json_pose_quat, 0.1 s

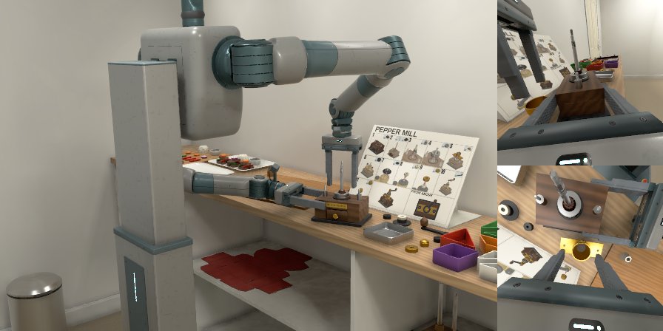R 595 -42 94, 0 0 -100, -41 91 0, 75. L 492 -78 59, 40 -91 -9, -92 -40 0, 100. Base. Camera -841 -1400 607, 59 78 -22, 79 -61 -3
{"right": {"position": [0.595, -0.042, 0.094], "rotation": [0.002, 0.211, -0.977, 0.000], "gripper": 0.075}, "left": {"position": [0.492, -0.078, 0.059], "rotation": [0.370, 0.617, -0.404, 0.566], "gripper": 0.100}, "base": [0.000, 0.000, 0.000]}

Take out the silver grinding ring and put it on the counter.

{"right": {"position": [0.587, -0.065, 0.117], "rotation": [0.001, 0.211, -0.978, -0.001], "gripper": 0.072}, "left": {"position": [0.493, -0.078, 0.058], "rotation": [0.368, 0.619, -0.402, 0.566], "gripper": 0.090}}
